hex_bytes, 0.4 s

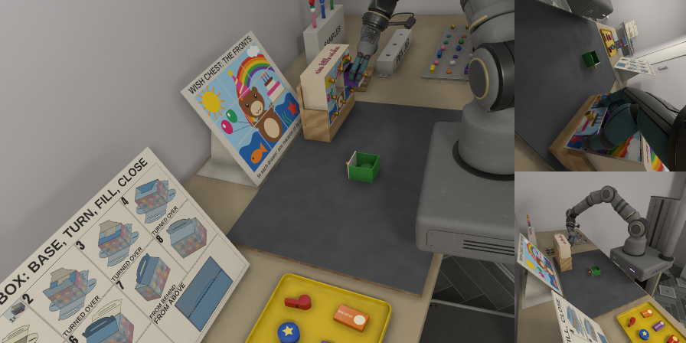R 156 553 1057, -32 93 16, -47 -1 -88, 48, tips 11 6 105, 19 66 106, 3 67 105. Base. Camera 677, -12 61 79, 98 19 0

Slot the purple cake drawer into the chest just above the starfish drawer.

7A07FC826800800800982800800800800800800800800800800800800
